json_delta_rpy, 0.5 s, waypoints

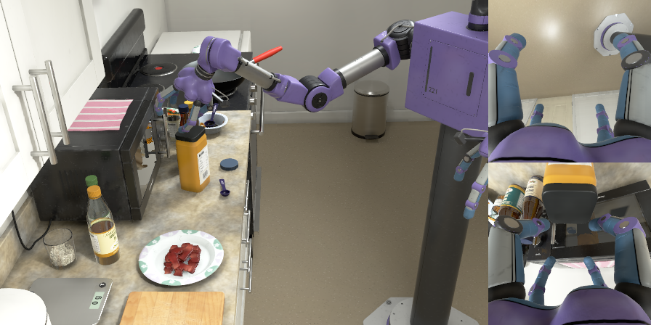R 801 -505 268, 31 -47 -82, 91 -9 40, 104, tips 0 -63 179, 62 0 179, 0 61 179, -61 0 179. L 444 406 289, 0 0 -100, 0 -100 0, 195, tips 0 110 179, 110 0 179, 0 -110 179, -110 0 179. Camera 1510 968 1036, -47 -72 -51, -82 56 -4

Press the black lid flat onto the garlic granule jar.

{"right": {"position": {"x": -5.0, "y": 7.4, "z": -9.7}, "rotation": {"roll": 3.0, "pitch": 1.9, "yaw": 0.0}, "grip": 0.30, "thumb": {"thumb_x": 0.0, "thumb_y": 23.8, "thumb_z": 0.0}, "index": {"index_x": -24.7, "index_y": 0.0, "index_z": 0.1}, "middle": {"middle_x": 0.0, "middle_y": -24.0, "middle_z": 0.0}, "ring": {"ring_x": 23.9, "ring_y": 0.0, "ring_z": 0.0}}, "left": {"position": {"x": 0.1, "y": 0.1, "z": 0.1}}}
